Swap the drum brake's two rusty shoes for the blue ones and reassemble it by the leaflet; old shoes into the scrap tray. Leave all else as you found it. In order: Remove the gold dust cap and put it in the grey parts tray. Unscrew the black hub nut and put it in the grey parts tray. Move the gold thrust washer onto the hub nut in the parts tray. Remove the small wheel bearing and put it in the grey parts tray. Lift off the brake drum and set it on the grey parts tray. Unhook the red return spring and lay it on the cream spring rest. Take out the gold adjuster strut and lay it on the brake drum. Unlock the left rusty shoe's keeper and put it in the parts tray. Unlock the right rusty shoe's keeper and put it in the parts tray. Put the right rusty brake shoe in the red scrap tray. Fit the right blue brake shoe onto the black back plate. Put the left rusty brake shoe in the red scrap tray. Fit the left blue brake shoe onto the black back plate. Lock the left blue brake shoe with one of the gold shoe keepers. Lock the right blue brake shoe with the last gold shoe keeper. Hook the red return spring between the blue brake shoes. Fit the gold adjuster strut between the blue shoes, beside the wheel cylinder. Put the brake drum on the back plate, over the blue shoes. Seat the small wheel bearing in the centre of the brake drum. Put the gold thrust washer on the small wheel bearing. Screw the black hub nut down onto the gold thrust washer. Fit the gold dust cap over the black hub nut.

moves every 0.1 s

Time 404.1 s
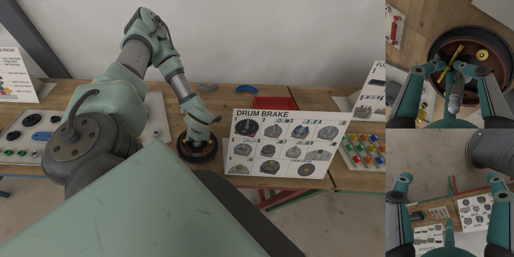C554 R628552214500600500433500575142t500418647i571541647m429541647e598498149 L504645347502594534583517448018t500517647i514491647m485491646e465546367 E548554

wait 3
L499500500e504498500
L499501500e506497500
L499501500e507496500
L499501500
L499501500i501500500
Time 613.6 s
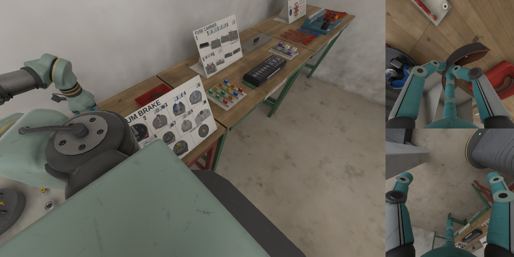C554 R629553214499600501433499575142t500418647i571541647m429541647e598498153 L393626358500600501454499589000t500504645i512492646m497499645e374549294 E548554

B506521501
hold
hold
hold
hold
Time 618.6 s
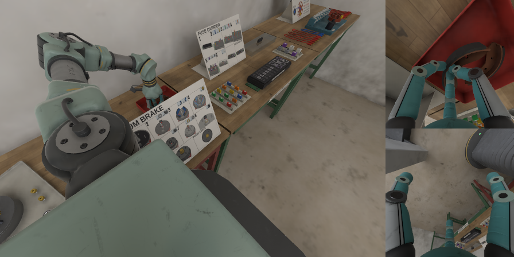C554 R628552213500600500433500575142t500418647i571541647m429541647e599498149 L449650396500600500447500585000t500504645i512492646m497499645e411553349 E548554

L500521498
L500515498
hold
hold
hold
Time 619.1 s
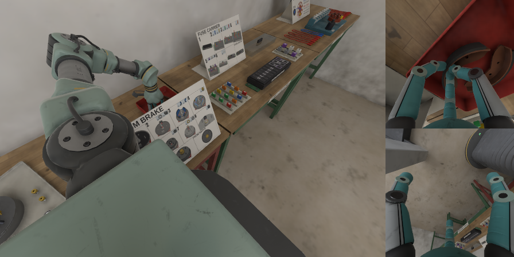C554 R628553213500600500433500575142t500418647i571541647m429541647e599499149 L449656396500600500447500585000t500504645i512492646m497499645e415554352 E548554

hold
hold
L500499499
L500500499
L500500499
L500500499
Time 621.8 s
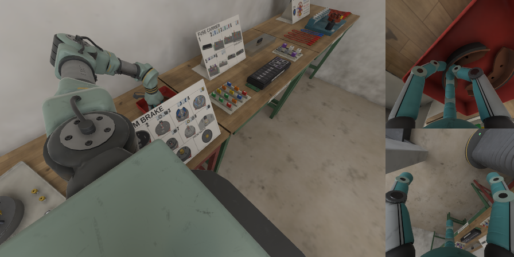C554 R628553213500600500433500575142t500418647i571541647m429541647e599499149 L449659396500600500448500585000t500504645i512492646m497499645e416555353 E548554

L500497499t500513502i502500500m489492501
Lt500514502i505497500m487490502
L500497499t500513503i505497501m487489504
Lt500506501i504498500m491492502
Li501499500m496497501
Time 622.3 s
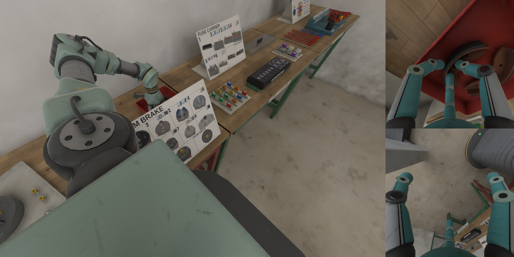C554 R628553213500600500433500575142t500418647i571541647m429541647e599499149 L449658397500600500448500585025t500520647i518490647m482489647e416555353 E548554

Lm500499500
Lm501501500
Li500501500
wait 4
L499499498
hold
hold
L500489498t500506500i505497500m495497500
L499478498m494496500
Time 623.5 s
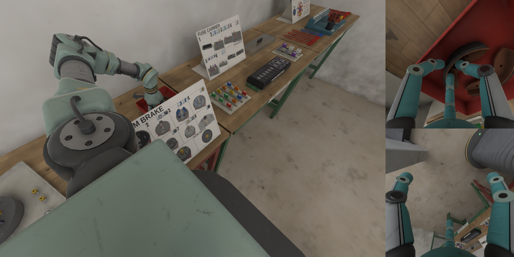C554 R628553213500600500433500575142t500418647i571541647m429541647e599499149 L449658396500600500447500585027t500522647i519490646m481490647e415555352 E548554

L496465498t500504500
L490458498m498498500
L481459496
L471464495499502500500m501500500
L462474494499506500500
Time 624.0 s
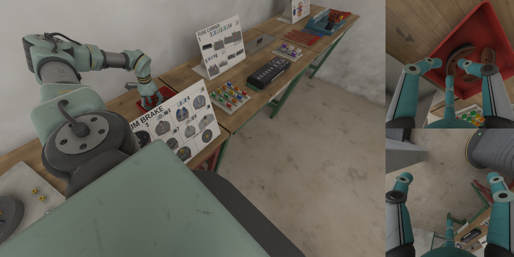C554 R628553213500600500433500575142t500418647i571541647m429541647e599499149 L443642396500600501448499585037t500526647i523487646m477486647e405552345 E548554

L456482493500510500500
L453487492500512501500
L452488490500512501500e477500475
L452488490500512501500
L452488490500513501500
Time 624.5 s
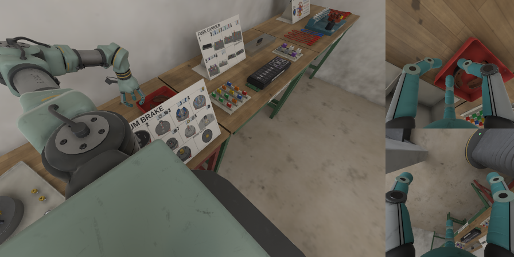C554 R629553214500600500433500575142t500418647i571541647m429541647e599498149 L423636392499600500463500593036t500526647i523487646m477487647e394550334 E548554

L451487490500513501500
L451488489500513501500
Re502500501 L451489489500512501500e485497478
L452490490500512501500
L453492491501512501500
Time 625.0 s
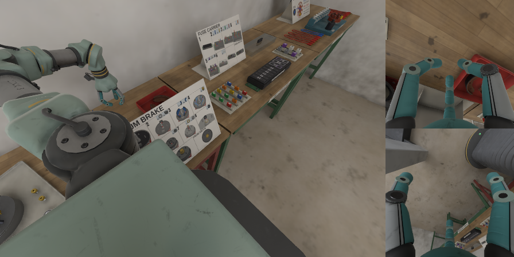C554 R629552214500600500433500575142t500418647i571541647m429541647e599499150 L402631389498600500481499598036t500526647i523487646m477487647e387549324 E548554

L453494492501513501500
L452496494501513501500
L451497495500513501500
L450499495500513501500e497503495
L449499494500513501500
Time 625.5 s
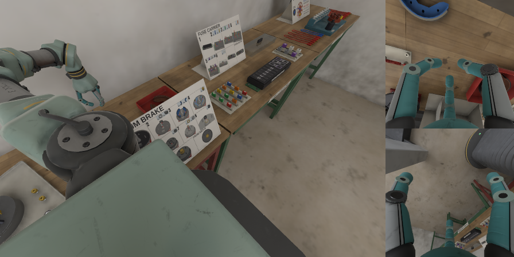C554 R629553214500600500433500575142t500418647i571541647m429541647e600499150 L380630386497600501501499600036t500526647i523487646m477487647e385547319 E548554

L450499493501512501500
L450498492501512501500
L451498492501513501500
L453498493501513501500
L461498494501513501500
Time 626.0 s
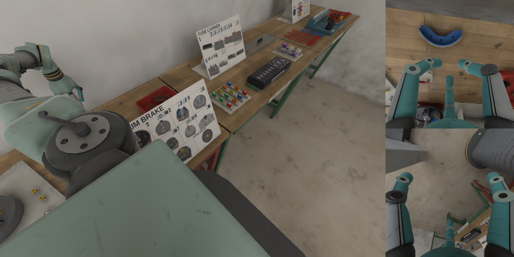C554 R629552214500600500433500575142t500418647i571541647m429541647e600499150 L359630384497600503520498598036t500526647i523487646m477487647e385550320 E548554

L471498495501512501500
L483498496
L492498497500504500500
hold
hold
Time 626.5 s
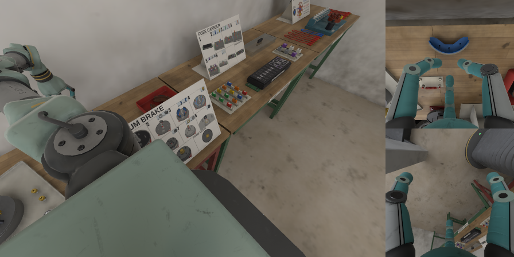C554 R629552214500600500433500575142t500418647i571541647m429541647e600499150 L351630383497600504531497595036t500526647i523487646m477487647e386552322 E548554

hold
L500499499
R500504498 L500503499e500506499
R500511498 L500511499e500514498
R500521498 L500520498e500523498
R500527498e502523499 L500527499e500527500
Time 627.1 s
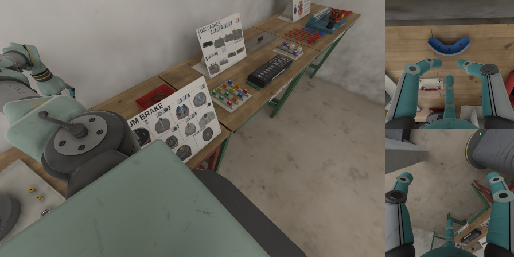C554 R629552214500600500433500574142t500418647i571541647m429541647e600498150 L351630383497600503531498595036t500526647i523487646m477487647e386552322 E548554

R500529499e502524499 L500528499e501528501
R500531498e501528500 L500530499e501529501
R499529498e500529500 L500527499e500529500
R500526498e500527500 L500525499e500527499
R500523498e500525501 L500523498e499525499
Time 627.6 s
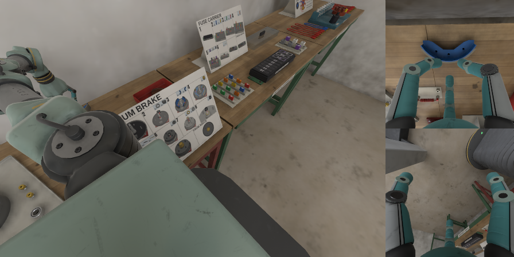C554 R629555214500600500433500575142t500418647i571541647m429541647e600501149 L351632383497600504531498595036t500526647i523487646m477487647e387555322 E548554

R500518498e498522502 L500518498e499521498
Le499513498
hold
hold
hold
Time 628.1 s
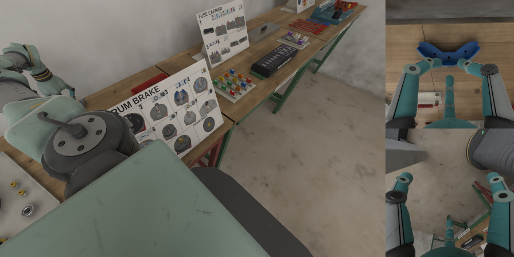C554 R629552214500600500433500575142t500418647i571541647m429541647e599498150 L351630383497600503531498595036t500526647i523487646m477487647e386552322 E548554

hold
hold
L500503499499500500500
L499507499498500499500
L499509498498499498500
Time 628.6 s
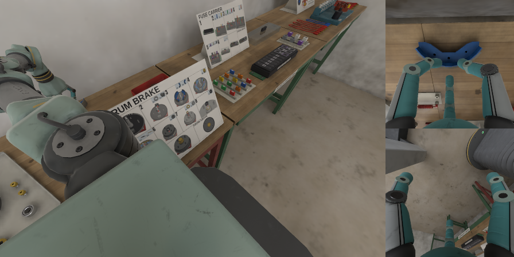C554 R629552214500600500433500575142t500418647i571541647m429541647e599498150 L351631383498600502531499595036t500526647i523487646m477487647e387553323 E548554

L499508498498499498500
L500505498
hold
R500500498
hold
hold
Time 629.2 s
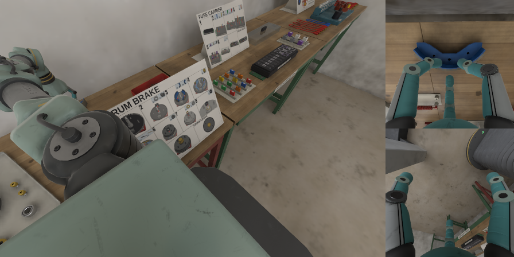C554 R629552214500600500433500575142t500418647i571541647m429541647e599498150 L351634382499600500530500595036t500526647i523487646m477487647e389556326 E548554

L500500499
L500501499
L500502498
L500503498
L500503498
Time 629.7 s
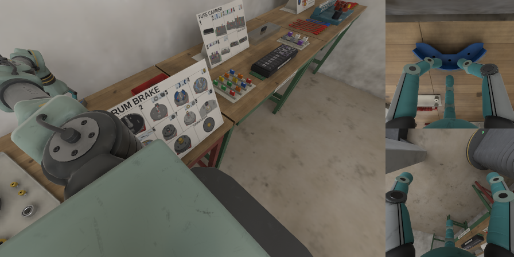C554 R629552214500600500433500575142t500418647i571541647m429541647e599498150 L351635382499600500530500595036t500526647i523487646m477487647e389556326 E548554

L500503499
L500503499
L500504499
L500503499
hold
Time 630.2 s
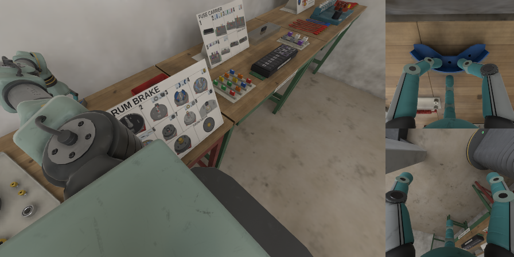C554 R629552214500600500433500575142t500418647i571541647m429541647e599498150 L351637382499600500530500595036t500526647i523487646m477487647e390558327 E548554

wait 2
L501499498t500495500i496502500m504502500
Lm504503500
Lt500495500i496502500m504503500
L500498498t500495500i496502500m504503500
Lt500495500i496502500m505503500
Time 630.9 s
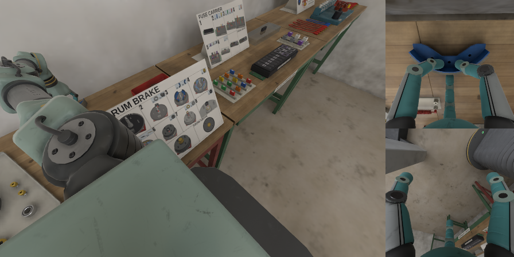C554 R629552214500600500433500575142t500418647i571541647m429541647e599498150 L351637382499600500530500595025t500520647i518490647m482490647e390558327 E548554

Lt500495500i496502500m505503500
Lt500495500i496502500m505503500
Lt500495500i496502500m503501500
Lt500495500i496502500m500500499
Lt500494500i496503500
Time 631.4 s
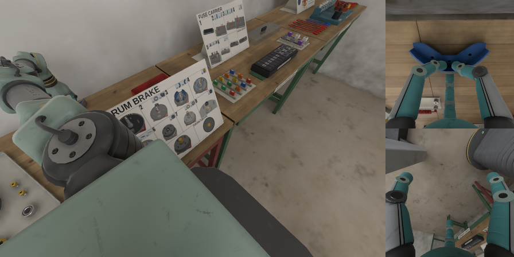C554 R629552214500600500433500575142t500418647i571541647m429541647e599498150 L351637382499600500530500595013t500512647i513493647m486492647e390558326 E548554

Lt500494499i495503500
Lt500494499i495503500
Lt500495500i495503500
Lt500496500i495503500
Lt500497498i496502498m503502499
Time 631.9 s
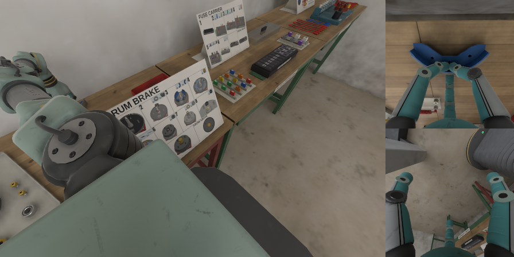C554 R629552214500600500433500575142t500418647i571541647m429541647e599498150 L351637382499600501530500595006t500507648i507496648m484491647e390558326 E548554

Lt500495496i494503495m506504497
hold
Lt500495498i495503497m506504498
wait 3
L500499499t500494497i492505496m508505496
L499500499t500487493i484509490m516510491
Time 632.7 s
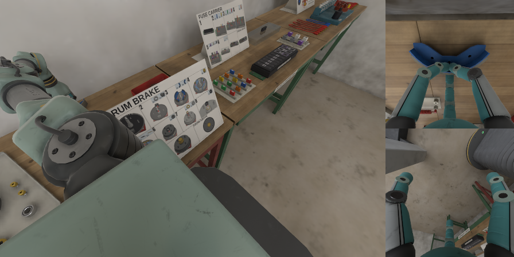C554 R629552214500600500433500575142t500418647i571541647m429541647e599498150 L351637382499600500530500595004t500506647i507496647m486492647e390558326 E548554

Lt500480487i476514481m525515483
Lt500477485i473516478m528516480
hold
L500499499i474516478
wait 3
L500498499
L500496498
L501495498
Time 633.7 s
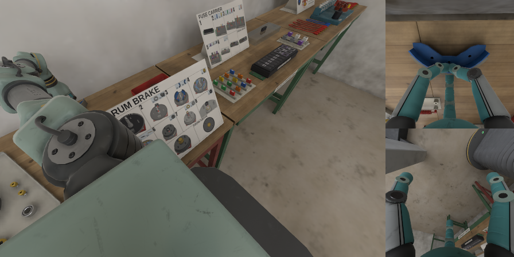C554 R629552214500600500433500575142t500418647i571541647m429541647e599498150 L351637382499600500530500595002t500504646i505496646m487492646e390558327 E548554

L501494498
L500494498
L500493498
L501490497
L503486496
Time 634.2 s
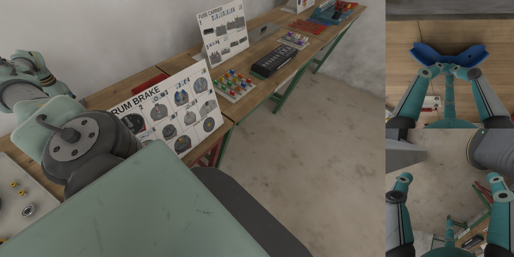C554 R629552214500600500433500575142t500418647i571541647m429541647e599498150 L351635382499600500530500595002t500504646i505496646m487492646e389556325 E548554

L503484495t500476483i471518474m530518477
L503484495t500473480i468519469m533519472
L502488496t500471477i466520465m535521468
Lt500472478i468518468m534522469
hold
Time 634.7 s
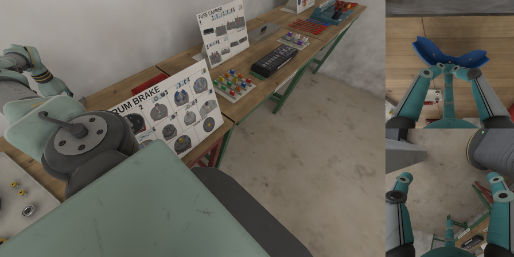C554 R629552214500600500433500575142t500418647i571541647m429541647e599498150 L352630381499600500530500595000t500504646i503499645m489491645e386552322 E548554

hold
hold
R500495498e501495500 L501493499e501497501
R500487498e501487500 L501485499e501489501
R500477498e500478500 L500476498e501479501
R500470498e499472501 L499469498500500500500e500472500
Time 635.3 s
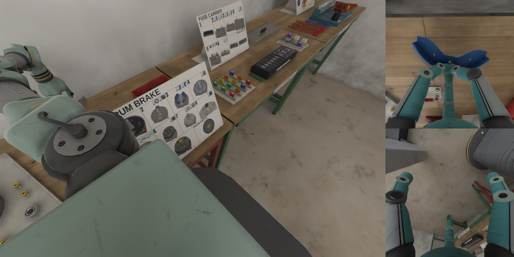C554 R629552214500600500433500575142t500418647i571541647m429541647e600498150 L352630381500600500530500595000t500504646i503499645m489491645e386552322 E548554

R500468498e498470501 L500467498e500471500
R500470498e499471501 L500468499e500472500
R500473498e500473501 L500471499e500474501
R500475498e501475500 L500473498e500474501
R500475498e501475500 L501473498e500474501
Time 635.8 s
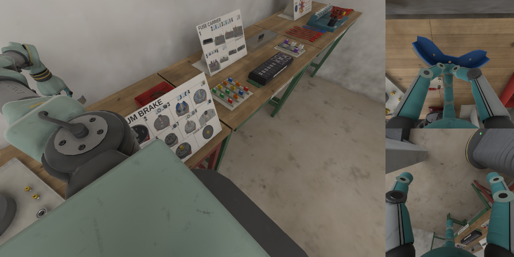C554 R629551214500600500433500575142t500418647i571541647m429541647e599497150 L352629381500600500530500595000t500504646i503499645m489491645e386551322 E548554

R500478498e502476500 L500476498e501477501
R500485498e503482499 L500483498e501483502
hold
hold
hold
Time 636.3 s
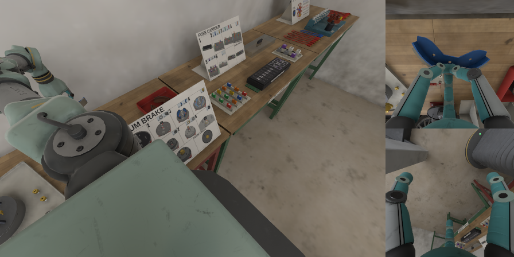C554 R629554214500600500433500575142t500418647i571541647m429541647e600499150 L352632380500600500530500595000t500504646i503499645m489491645e386553322 E548554

hold
L500497499
hold
L501497496500503500500
L503497493501510500500
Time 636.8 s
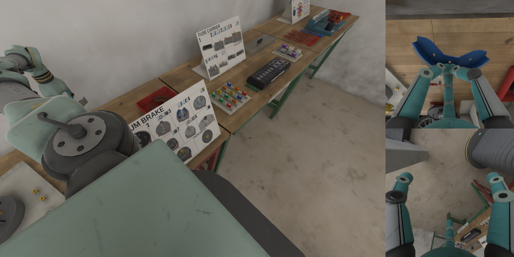C554 R629553214500600500433500575142t500418647i571541647m429541647e600499149 L353631380500600500532500595000t500504646i503499645m489491645e386552322 E548554

L505496487501515501500
L507495482501518501500
L509493480501519500500
L510493479501519500500
L510494479501519500500
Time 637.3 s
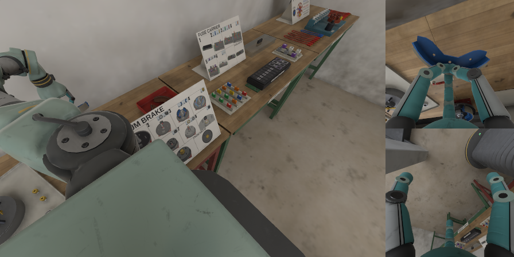C554 R629553214500600500433500575142t500418647i571541647m429541647e600499150 L356630373499600501557499582000t500504646i503499645m489490645e381548311 E548554

L511494479501518500500
L511494479501518500500e491492475
L511494479501519500500e492493475
L511495478501519500500e493493475
L512496478501519500500e494493477
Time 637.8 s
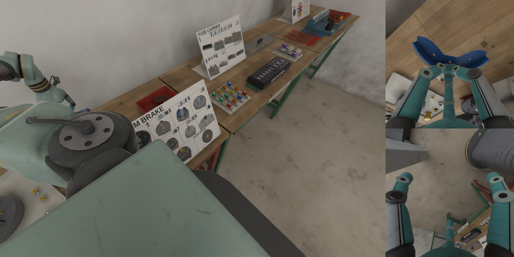C554 R629553214500600500433500575142t500418647i571541647m429541647e600498150 L361628364499600503578499563000t500504646i503499645m489490645e377543300 E548554

L511497478500519500500e495494478
L511498478500519500500
L511497479501518500500
L511498479501518499500
L512498480501519499500
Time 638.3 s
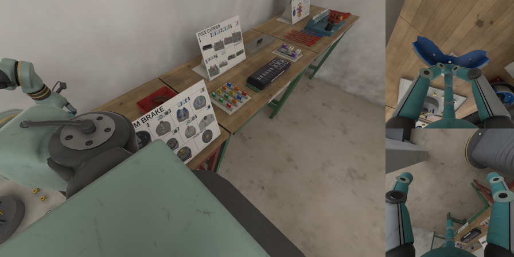C554 R629553214500600500433500575142t500418647i571541647m429541647e600499150 L366628356500600504592498538000t500504646i503499645m489490645e375541290 E548554

L511498480500519499500
L511497480501519500500
L511498480501518500500
L512498480501518500500
L512499480501519499500e499497482
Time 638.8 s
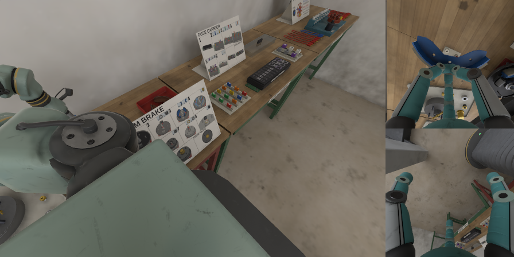C554 R629553214500600500433500575142t500418647i571541647m429541647e600499150 L371628347501600505599498510000t500504646i503499645m489490645e374538283 E548554

L512498480500519499500e500496482
L512498480501519499500
L511499482501519499500
L509498485501518499500
L506498490500515499500
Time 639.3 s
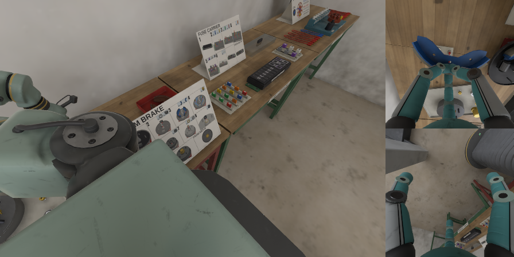C554 R629552214500600500433500575142t500418647i571541647m429541647e600498150 L376627340504600505598497481000t500504646i503499645m489490645e375535276 E548554

L503498494500509500500
hold
hold
hold
B499496500
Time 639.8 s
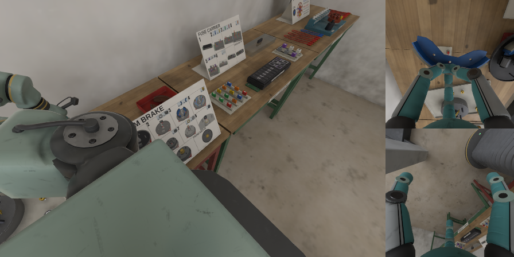C554 R629552214500600500433500575142t500418647i571541647m429541647e600498150 L376627339504600505597497476000t500504646i503499645m489490645e375534275 E548554

B497485500
B495474501
B494469501
B495475501
hold
